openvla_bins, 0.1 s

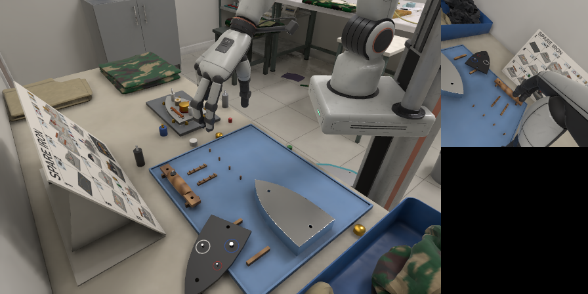R 16 -93 748, 2 78 62, -70 45 -55, 124, tips 22 -6 176, 34 139 178, 9 139 178, -14 57 94, -30 55 85. Base. Camera 551, -2 -79 -61

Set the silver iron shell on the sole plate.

138 138 116 128 130 130 232 128 128 128 128 128 128 128 128 128 128 128 128 128 128 128 128 128 128
